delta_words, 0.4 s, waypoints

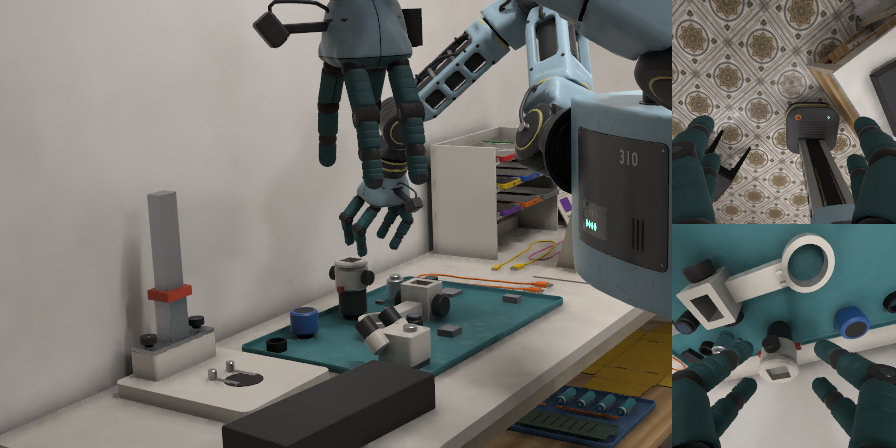R 42 408 1804, -22 93 30, -82 0 -58, 50, tips 19 -33 131, 19 33 131, -19 33 131, -19 -33 131. L 22 137 913, 0 100 0, -28 0 96, 112, tips 19 66 131, 19 -66 131, -19 -66 131, -19 66 131. Base. Camera 567, -1 20 98, 100 5 0

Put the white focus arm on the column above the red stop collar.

R right 32 down 32 near 5 tipnear 5 cw 48 tipright 1 close 1t500500501i500500500m500500500r500499500 L away 1 B500500500
